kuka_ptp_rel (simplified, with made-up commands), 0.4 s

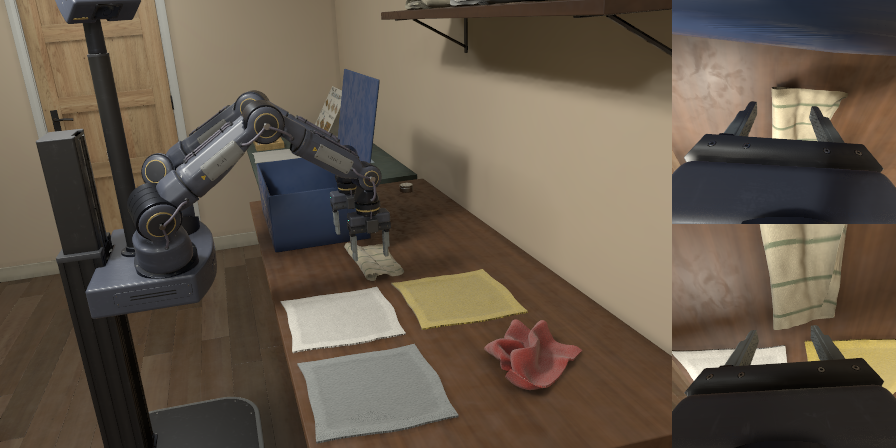R joints -16 61 -19 67 -4 56 -82, 602 -150 77, 0 0 -100, 100 0 0, 76. L joints -22 65 -18 64 -4 57 106, 600 75 77, 0 0 -100, 100 1 0, 76. Torso joints 545. Base. Camera 247 -1635 711, 17 93 -33, 98 -20 -8

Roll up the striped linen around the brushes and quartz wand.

R: PTP_REL {A1 0.38, A2 0.84, A3 0.15, A4 -0.29, A5 0.02, A6 -0.55, A7 -0.03}
R: GRIP(79.0)
L: PTP_REL {A1 0.30, A2 0.80, A3 0.03, A4 -0.21, A5 0.06, A6 -0.63, A7 -0.06}
L: GRIP(76.4)
